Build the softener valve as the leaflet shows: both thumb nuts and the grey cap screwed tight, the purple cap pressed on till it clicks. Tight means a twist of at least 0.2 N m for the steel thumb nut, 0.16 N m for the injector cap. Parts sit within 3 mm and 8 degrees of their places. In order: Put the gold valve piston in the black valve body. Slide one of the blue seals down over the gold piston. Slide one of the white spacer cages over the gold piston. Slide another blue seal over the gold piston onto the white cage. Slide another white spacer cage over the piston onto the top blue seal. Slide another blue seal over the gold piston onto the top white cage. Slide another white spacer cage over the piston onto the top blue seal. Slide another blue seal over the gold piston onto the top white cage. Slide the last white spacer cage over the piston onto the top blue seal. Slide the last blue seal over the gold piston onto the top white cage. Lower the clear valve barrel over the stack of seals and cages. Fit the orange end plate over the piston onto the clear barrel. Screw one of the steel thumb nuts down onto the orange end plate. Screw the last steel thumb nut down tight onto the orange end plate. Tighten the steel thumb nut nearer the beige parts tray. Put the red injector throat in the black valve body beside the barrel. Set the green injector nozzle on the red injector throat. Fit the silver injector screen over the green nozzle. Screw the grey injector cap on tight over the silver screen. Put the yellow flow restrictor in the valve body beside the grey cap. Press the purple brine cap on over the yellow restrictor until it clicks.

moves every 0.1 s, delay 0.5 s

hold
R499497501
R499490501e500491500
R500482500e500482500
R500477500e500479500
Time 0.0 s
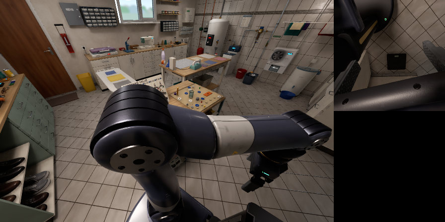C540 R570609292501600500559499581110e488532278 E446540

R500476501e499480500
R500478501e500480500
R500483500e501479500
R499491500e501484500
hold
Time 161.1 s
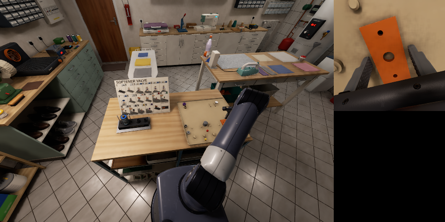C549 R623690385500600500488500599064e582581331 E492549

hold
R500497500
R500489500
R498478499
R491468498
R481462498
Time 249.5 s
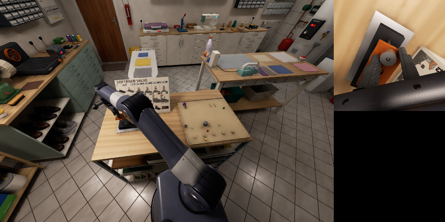C549 R409658376499600500408499540033e471579321 E492549

hold
R501499499500500500481
hold
hold
hold
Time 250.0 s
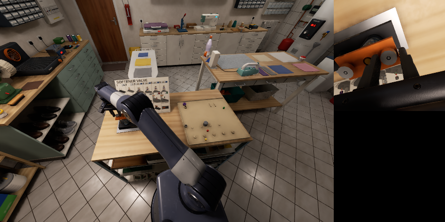C549 R409658376499600500400499494033e471579321 E492549

R500499499500508500500
R500499499501529500500
R500499499501548500500
R500499499500556500500
R500499499500558500500
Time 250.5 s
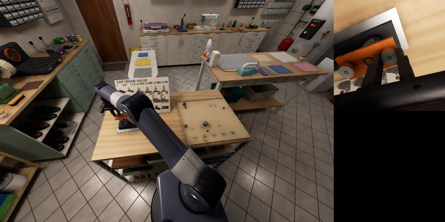C549 R409658376500600500400500494025e471579321 E492549

R500499499500558500500
R499500500500558500500
R499500500501558500500
R499500500501557501500
R499500500501558501500
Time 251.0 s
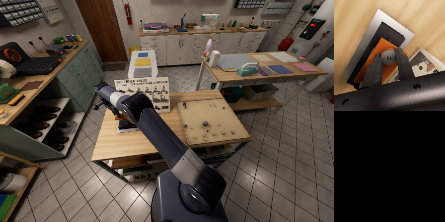C549 R409658376500600500428500570025e471579321 E492549

R499500501501558501500
R499500501501558501500
R499500501501558500500
R499500502501558500500
R499500502501558500500
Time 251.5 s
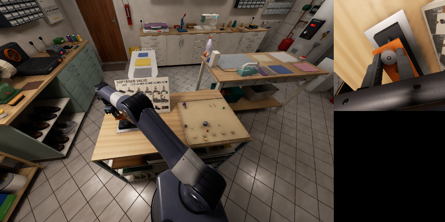C549 R409658375500600500528500596025e471579321 E492549

R500500502502557500500
R500500502502558500500
R500500502501557500500
R500500502501555500500
R501500502501550500500
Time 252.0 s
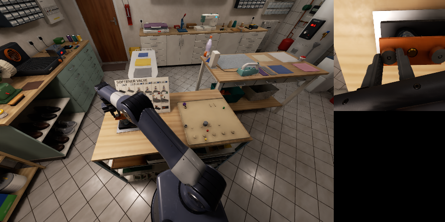C549 R409658375499600499598501520025e471579321 E492549

R501500502501544500500
R501500502500538500500
R501500501500532500500
R501500501500526500500
R502500501500519500500
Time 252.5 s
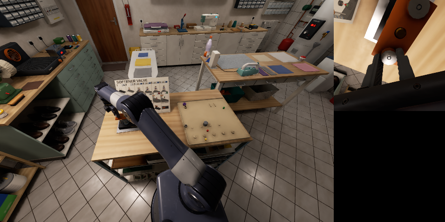C549 R409658375499600500567500426025e471578321 E492549

R502500501501511500500
hold
hold
R501500501500502500515
R501500501500501500512
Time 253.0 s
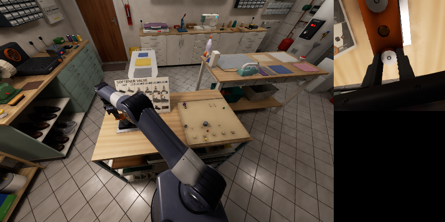C549 R409658375499600500520500402025e471579321 E492549

hold
hold
R501496499
R501489499500496500500
R503483499500489500500
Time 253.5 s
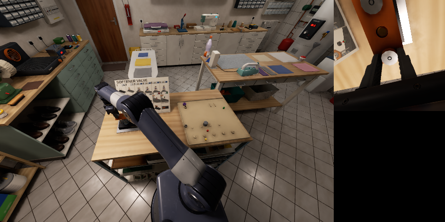C549 R409658376499600500516500401037e471579321 E492549

R507484500500481500500
R512489501500473500500
R516493501500463500500
R519496501500456500500
R520498502500454500500
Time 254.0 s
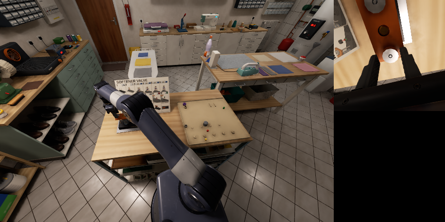C549 R409654376499600500524500403037e472577321 E492549

R519499502500453500500
R518499501500453500500
R519499502500454500500
R519501502500457500500
R517503501499461500500
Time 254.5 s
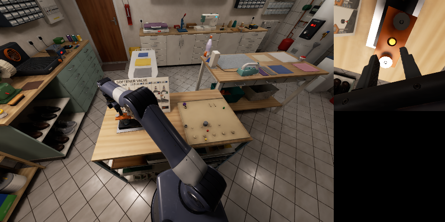C549 R418651377500600500582500443037e477570320 E492549

R513508501499466500500
R509511500500475500500
R504512499500486500500
R502511499500494500500
hold
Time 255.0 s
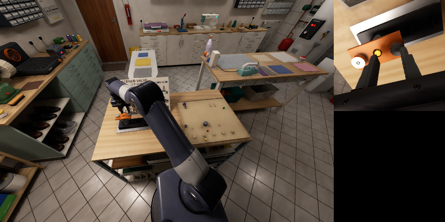C549 R427652378499600500597501523037e482565320 E492549

hold
R501499499
hold
R501499499500500500477
hold
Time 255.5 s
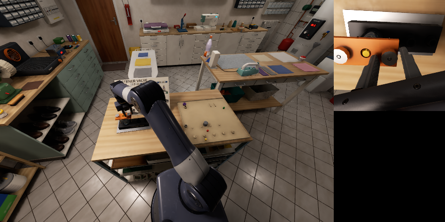C549 R429658379500600500588500547037e482566321 E492549

hold
hold
R501499499500507500500
R501499500500527500500
R501499499501545500500
R501499499501551500500
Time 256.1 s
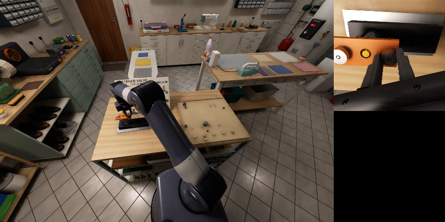C549 R429658379500600500588500547024e482566321 E492549

R501499499500551500500
R501499499500548500500
R501499500500543500500
R501499500500538500500
R501499500500533500500
